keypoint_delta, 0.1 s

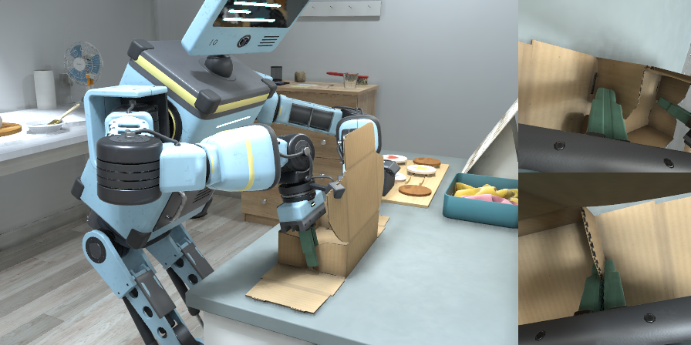R 105 419 901, 23 97 -12, -46 0 -89, 2. L 227 412 1091, -7 72 -69, -35 -67 -66, 0. Base. Camera 447, 0 27 96, 100 -1 0

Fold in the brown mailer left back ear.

R501505500495500496499500504 L519500514479496500479497499 B500500500
